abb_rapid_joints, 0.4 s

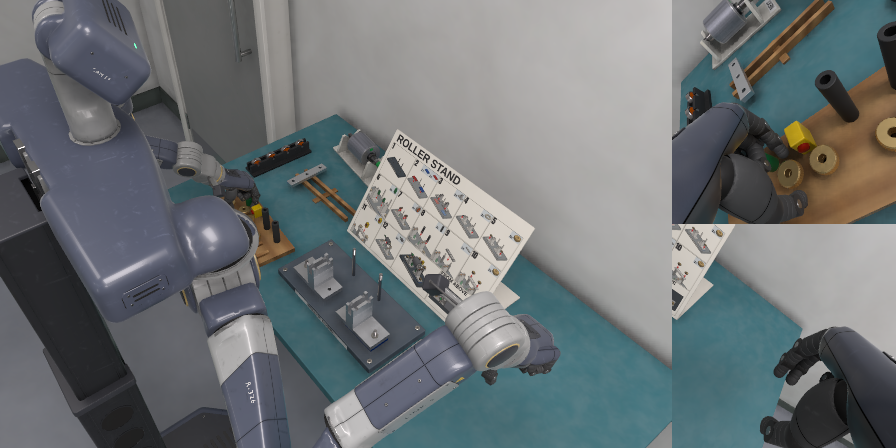R joints 102 75 -57 96 84 -87 -12, 364 -519 367, -1 0 -100, 100 0 -1, 41, tips 15 19 124, 23 74 126, 6 75 125, -10 40 66, -22 39 60. L joints 98 60 -129 102 25 -31 37, 386 319 31, 0 0 -100, -100 8 0, 22, tips 15 -21 124, 15 -73 125, 6 -44 74, -10 -40 66, -22 -39 60. Torso joints 735. Base. Camera -109 -733 1130, 42 56 -71, 79 -61 0
T_ROB_R: MoveAbsJ [101.8,75.1,-57.2,95.6,84.4,-87.2,-12.3], vmax, fine, tool0;
T_ROB_R: g_MoveTo 40.6;
T_ROB_R: Set_thumb [15.0,18.8,124.2];
T_ROB_R: Set_index [23.2,74.2,125.9];
T_ROB_R: Set_middle [5.8,74.6,125.4];
T_ROB_R: Set_ring [-9.8,40.4,65.9];
T_ROB_R: Set_little [-21.7,39.3,59.5];
T_ROB_L: MoveAbsJ [97.7,60.2,-129.2,101.6,24.8,-30.8,36.7], vmax, fine, tool0;
T_ROB_L: g_MoveTo 22.4;
T_ROB_L: Set_thumb [15.5,-20.7,124.4];
T_ROB_L: Set_index [15.3,-72.6,125.0];
T_ROB_L: Set_middle [6.3,-43.6,74.4];
T_ROB_L: Set_ring [-10.0,-40.0,66.3];
T_ROB_L: Set_little [-21.5,-38.9,60.0];
Set_torso [734.8];
Set_base [0.0,0.0,0.0];

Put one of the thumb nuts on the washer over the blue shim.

T_ROB_R: g_MoveTo 40.3;
T_ROB_R: Set_thumb [15.0,19.2,124.9];
T_ROB_R: Set_index [23.5,74.7,125.9];
T_ROB_R: Set_middle [5.8,75.0,125.4];
T_ROB_R: Set_little [-21.5,39.3,59.6];
T_ROB_L: MoveAbsJ [97.8,60.2,-129.2,101.7,24.7,-30.9,36.7], vmax, fine, tool0;
T_ROB_L: g_MoveTo 15.6;
T_ROB_L: Set_thumb [15.5,-25.7,124.4];
T_ROB_L: Set_index [15.3,-69.6,125.0];
T_ROB_L: Set_middle [6.6,-43.6,74.4];
T_ROB_L: Set_ring [-9.6,-39.8,65.7];
T_ROB_L: Set_little [-20.7,-39.2,59.6];
Set_base [-0.1,0.2,0.0];
